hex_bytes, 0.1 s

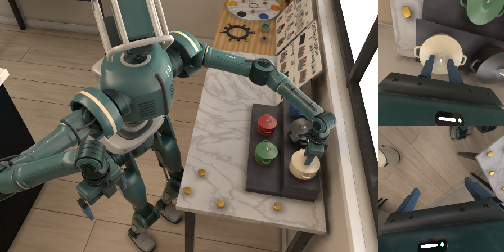R -223 836 459, 0 100 0, 63 0 78, 110. L 466 1041 754, 0 100 0, 18 0 98, 33. Base. Camera 1216, 1 75 66, 100 -1 0

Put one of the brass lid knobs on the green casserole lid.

8008008008008008000008008017F18008008008C6800800800
